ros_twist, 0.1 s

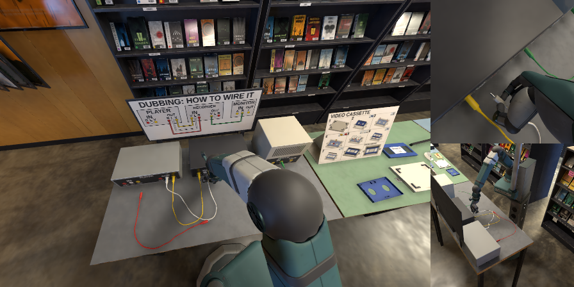R 112 520 37, -57 24 -79, 77 -18 -61, 1, tips 17 34 106, 19 56 108, 6 45 63. Base. Head 57 51. Camera -19 237 750, 34 52 -78, 84 -54 0

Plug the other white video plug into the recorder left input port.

twist: {linear: {x: -0.002, y: 0.012, z: -0.011}, angular: {x: -0.12, y: -0.03, z: -0.25}}
gripper: {position: 0.000}
thumb: {thumb_x: 0.000, thumb_y: 0.000, thumb_z: 0.000}
index: {index_x: 0.000, index_y: 0.000, index_z: 0.000}
middle: {middle_x: 0.000, middle_y: 0.000, middle_z: 0.000}
cmd_vel: {linear: {x: 0.000, y: 0.000}, angular: {z: 0.00}}
head: {pan: 0.00, tilt: 0.00}
